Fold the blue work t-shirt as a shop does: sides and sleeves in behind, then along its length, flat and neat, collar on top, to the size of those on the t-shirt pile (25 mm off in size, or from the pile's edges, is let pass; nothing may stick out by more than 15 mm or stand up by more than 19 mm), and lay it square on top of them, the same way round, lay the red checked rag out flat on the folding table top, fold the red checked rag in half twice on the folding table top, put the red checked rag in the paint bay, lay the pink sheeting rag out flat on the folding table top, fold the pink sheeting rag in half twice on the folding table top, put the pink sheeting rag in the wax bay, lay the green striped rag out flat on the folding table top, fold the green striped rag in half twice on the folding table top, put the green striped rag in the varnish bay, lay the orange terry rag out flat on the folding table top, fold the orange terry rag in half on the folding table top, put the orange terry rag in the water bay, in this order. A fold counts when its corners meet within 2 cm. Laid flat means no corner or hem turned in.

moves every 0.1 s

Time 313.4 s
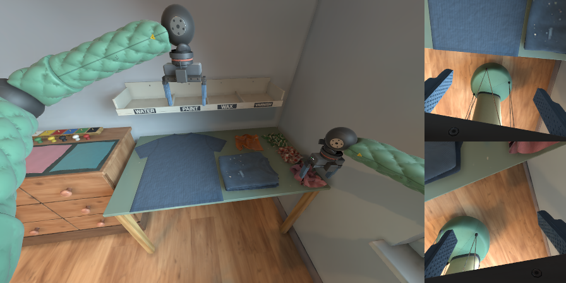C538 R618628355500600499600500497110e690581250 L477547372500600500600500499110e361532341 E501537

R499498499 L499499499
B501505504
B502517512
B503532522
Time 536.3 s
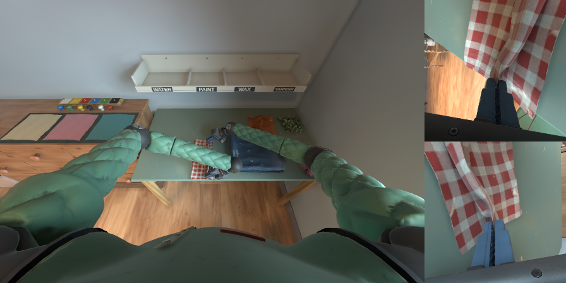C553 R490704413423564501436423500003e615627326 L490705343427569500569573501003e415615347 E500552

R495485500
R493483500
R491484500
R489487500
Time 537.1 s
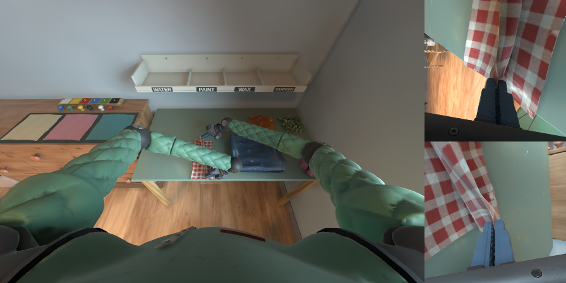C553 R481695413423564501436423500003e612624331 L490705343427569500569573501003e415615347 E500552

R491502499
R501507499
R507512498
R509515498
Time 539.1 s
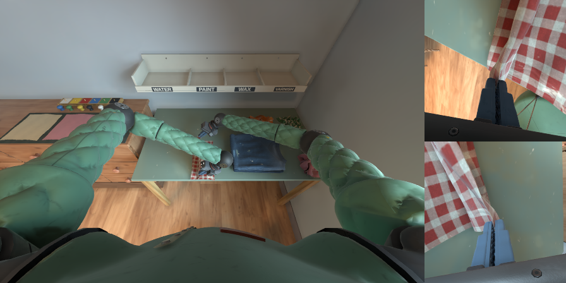C553 R476690413435576501424435501003e609615338 L481693343440580500580560501003e404593356 E500552

R482481499500500488500 L481485500499500490500e462481495
R480482499500500488500 L478487500500500489500
R479485498500500488500 L478488498500500489500
R478487498500499487500 L479490498500500489500e453496480
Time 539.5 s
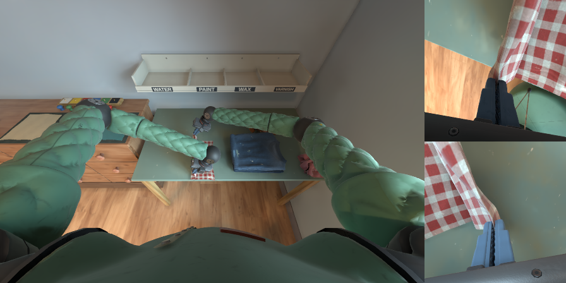C553 R468684413450587501413450501003e601605348 L472688343454589500589546500003e387586352 E500552

R478493499500499486500 L480494498500500488500e453500476
R479497499500500486500 L481498498500500488500e457497477
R479500499500500486500 L483499498501500487500e460494477
R480500499501500487500 L485500498501500488500
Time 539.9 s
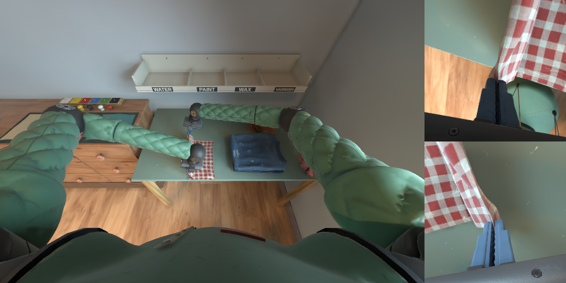C553 R459684413469595500405469501003e586597356 L464688343471596500596529500003e367584341 E500552

R484500498501500489500 L488500499500500490500
R489499498500500492500 L494499500500500493500
R495499498500500496500 L498499500500500496500
hold
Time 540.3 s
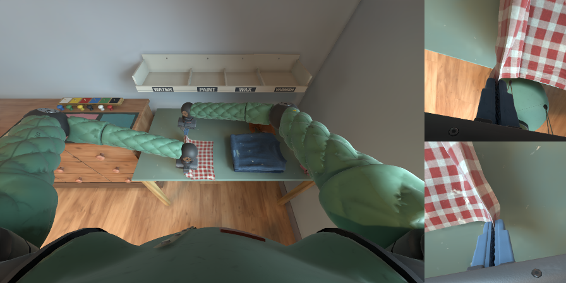C553 R455684412479598501402479500003e576594359 L462688343481598500598519500003e359583335 E500552

hold
hold
hold
hold
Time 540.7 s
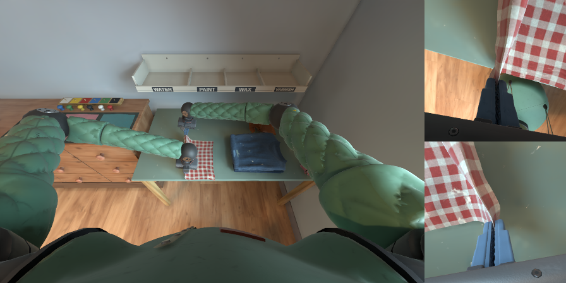C553 R454684412479598501402479500003e575594359 L461688343480598500598520500003e358583334 E500552

R501498498 L501498499
L502498498
R502498499
L502499499
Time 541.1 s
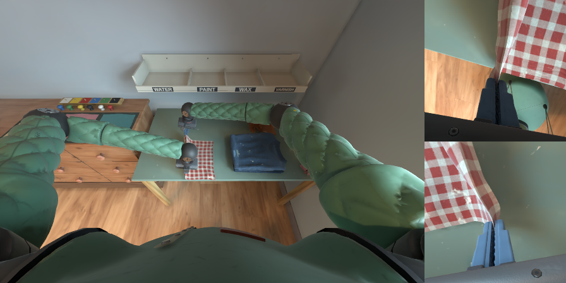C553 R455684412479598501402479500003e576594359 L462688343480598500598520500003e358583335 E500552

hold
hold
hold
R504500499500500502500 L502499499500500503500
R507502499500500505500 L505500499500500506500
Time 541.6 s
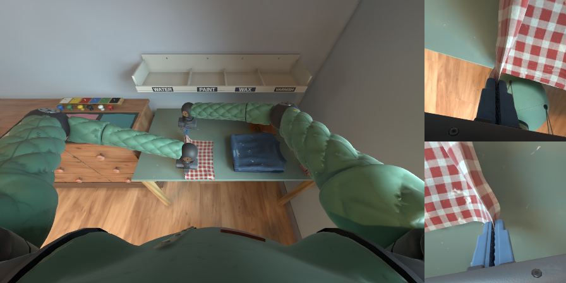C553 R455684412478597501403478500003e577595359 L462688343479598500598521500003e360583336 E500552

R512505500500501509500 L509503499500500508500
R515506500500500512500 L511504499500500510500
R517507500500500513500e524519487 L512504498500500512500
R515508499500500513500e521520486 L512504498500500512500
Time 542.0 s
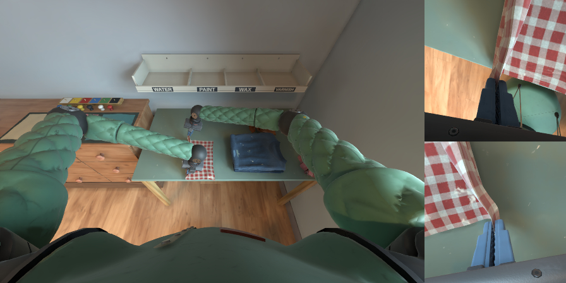C553 R461687413463593501407463501003e588601354 L466690343465594500594535500003e371587343 E500552

R515508500500500513500e519522485 L511505498500500512500
R515508500500500513500 L511506499501500511500
R515508500500500512500 L513506499500500510500e537508515
R515508500500500510500 L514507499500500510500
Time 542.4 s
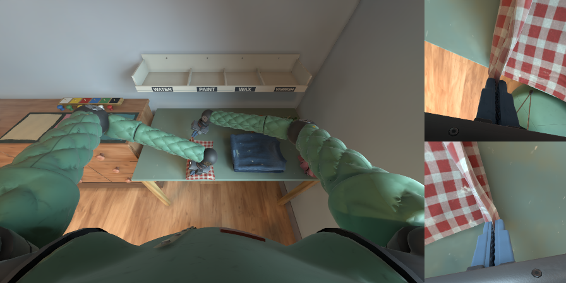C553 R467692413446584500416446501003e598609347 L471693342450587500587550500003e385590349 E500552

R516509500500500510500 L514508500500500510500
R516510499501500510500 L515509499500500509500
R515509499501500510500 L515509500500500509500
R513508499500500510500 L515509499501500509500
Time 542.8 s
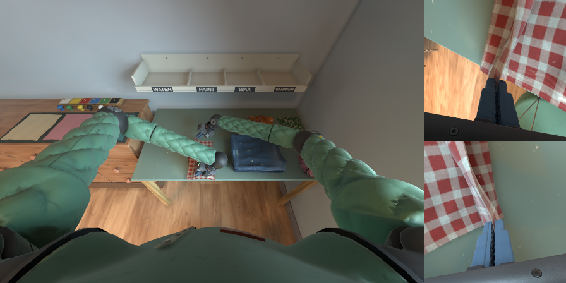C553 R473696414434575501425434500003e604617339 L476697343438578500578562500003e400596353 E500552

R515510500500500508500 L515509499501500507500
R515510500500500506500 L515509499500500506500e529509504
R514509499500500506500 L514509500500500505500e533500508
R514510498500501506500 L514509499500500504500e536495510
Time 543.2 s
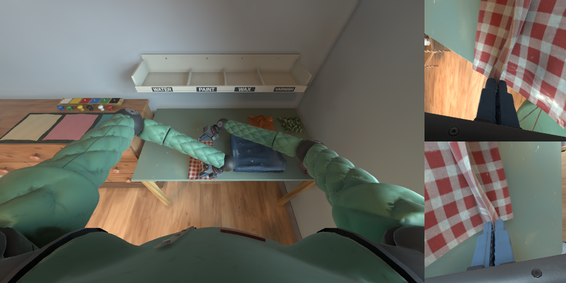C553 R479701414426568500432426500003e608625332 L483702343430572500572570501003e413599355 E500552

R512508499500501504500 L512506500500500503500e528498506
R508505500500500503500 L509504499500500503500
R502501499
L500500498
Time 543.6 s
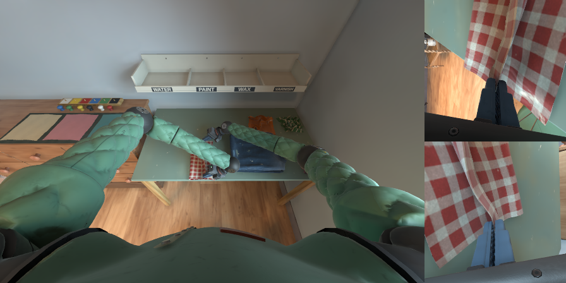C553 R483704414423564501436423501003e609628328 L487704343427569500569573501003e421599357 E500552

hold
hold
hold
hold
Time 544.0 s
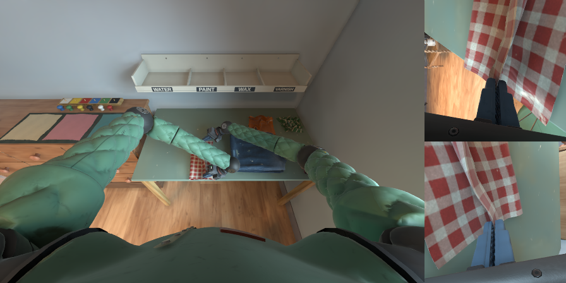C553 R483704414423564501436423501003e609628328 L487704343428569500569572501003e421599357 E500552

hold
hold
R501499498 L501499499
R504499498 L504499498
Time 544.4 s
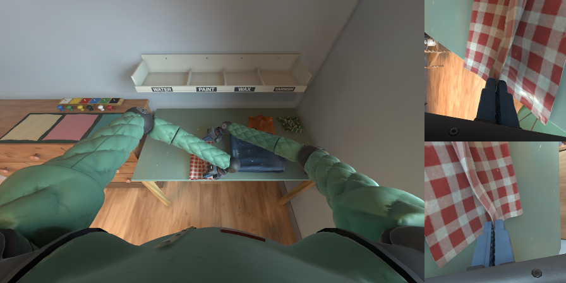C553 R484704414423564501436423501003e609628328 L487705343428569500569572501003e422599357 E500552

R505500499 L505500498
R505500499 L505500499
R505499499e496500502 L505500499
R505499499 L504499499
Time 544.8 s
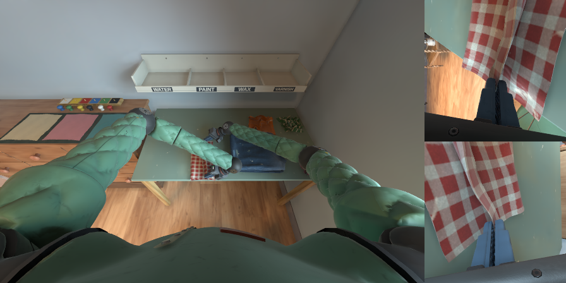C553 R486705414423564501436423501003e611628328 L490705343427569500569573500003e424600357 E500552

L502499499
hold
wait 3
L499498499
hold
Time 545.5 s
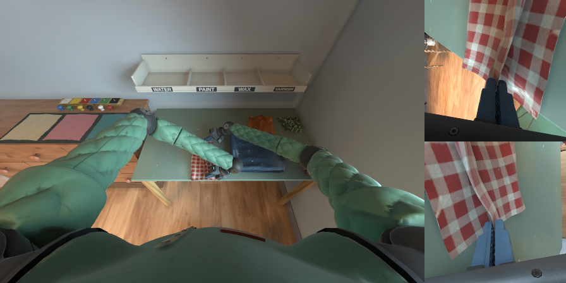C553 R487705414423564501436423501003e611628328 L490705343428569500569572500003e424600357 E500552

hold
hold
R499498499500500500515 L499499499500500500514
R499498499500500500504 L499499499500500500504
R500499499500500500507 L500499499500500500505
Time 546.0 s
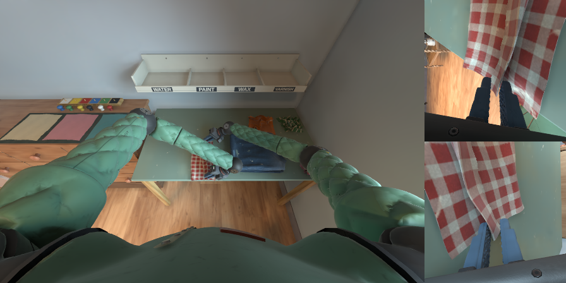C553 R487705414423564501436423501018e611628328 L490705343427569500569573500004e424600357 E500552

R502499499 L502499499
R504499499500500499495 L503499499500500500509
R505499499 L504499499500500499500
R507499499501500498500 L507499499500500498500
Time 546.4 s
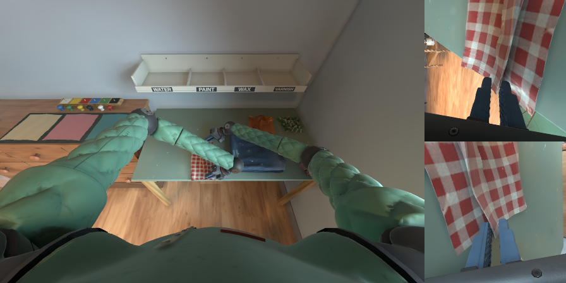C553 R489705414424565501435424501012e612628327 L492705343428569500569572500012e425601357 E500552

R510499499501500497500 L510500499500500497500
R512499500500500497500 L513500499501500497500
R514500499500500497500 L514500498501500497500
R516500499500500496504 L515500498500500496500e510501500
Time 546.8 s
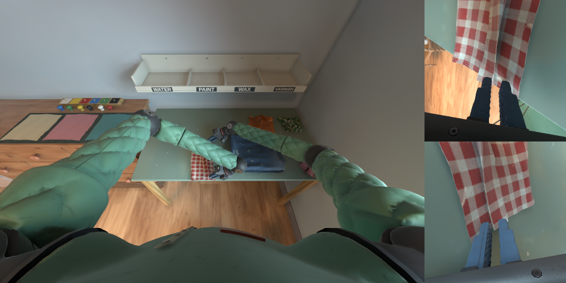C553 R495706414427568501432427501012e616626327 L498706342431573500573569501012e428602356 E500552

R517499499500500494500 L515499499500500494500
R517495499500500491500e505483511 L515496499500500492504
R517492499500500488500 L515492497500500490500
R516487500500500487500 L513488497500500488505
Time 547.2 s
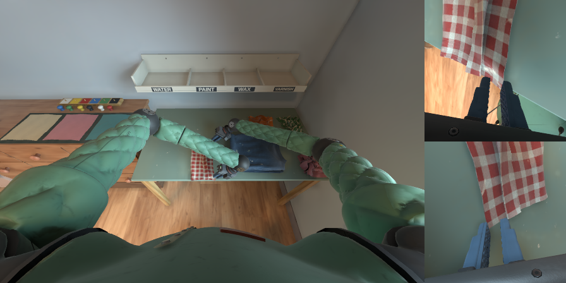C553 R503704414437578501422437501016e621618330 L505703342441581500581559500017e427601356 E500552

R511486497500500485500 L508486497500500486500
R509483495500500484507 L504485496500500485505
R508479493500499483500 L501483495500500485500e470491499
R509475490500500482512 L499480494500500484505e467489498
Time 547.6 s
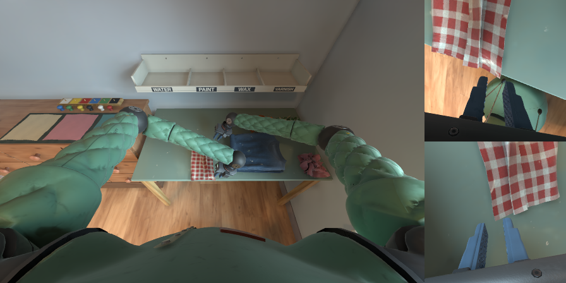C553 R507696412458591501409458500028e623606336 L507697340461592500592539500027e416598356 E500552

R508472488500500482500 L497476493500500484500
R507473488499500484500 L496477493500500486503
R503477489499500488500e492480514 L495481494500500489500
R501484492500500492500 L496487497500500493500
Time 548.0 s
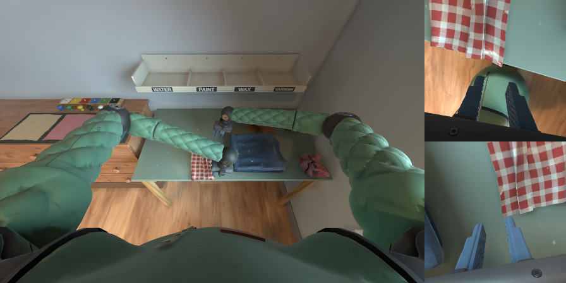C553 R510686408477597502403477501028e624594342 L506688338479598500598521500030e401594354 E500552

R500492496 L497493498
R500498499499499499505 L499498499
hold
R500499499500500500500
